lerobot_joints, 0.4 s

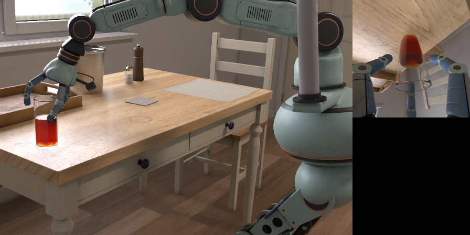R joints -48 67 36 -8 47 -48, 512 603 117, 27 31 -91, -18 95 26, 88, tips 0 -53 147, 44 26 147, -44 26 147. Torso joints 255. Camera -516 1407 478, 56 -78 -28, -81 -59 4
{"j1.pos": -48.3, "j2.pos": 67.1, "j3.pos": 35.6, "j4.pos": -8.1, "j5.pos": 47.3, "j6.pos": -47.6, "grip.pos": 62, "thumb_x.pos": 0.0, "thumb_y.pos": -53.1, "thumb_z.pos": 146.7, "index_x.pos": 44.4, "index_y.pos": 25.6, "index_z.pos": 147.0, "middle_x.pos": -44.4, "middle_y.pos": 25.9, "middle_z.pos": 147.0, "t1.pos": 255.0}

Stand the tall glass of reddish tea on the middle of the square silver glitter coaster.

{"j1.pos": -48.3, "j2.pos": 67.1, "j3.pos": 35.9, "j4.pos": -8.2, "j5.pos": 46.9, "j6.pos": -47.6, "grip.pos": 52, "thumb_x.pos": 0.0, "thumb_y.pos": -46.7, "thumb_z.pos": 146.7, "index_x.pos": 38.1, "index_y.pos": 22.1, "index_z.pos": 146.5, "middle_x.pos": -38.2, "middle_y.pos": 22.1, "middle_z.pos": 146.5, "t1.pos": 255.0}
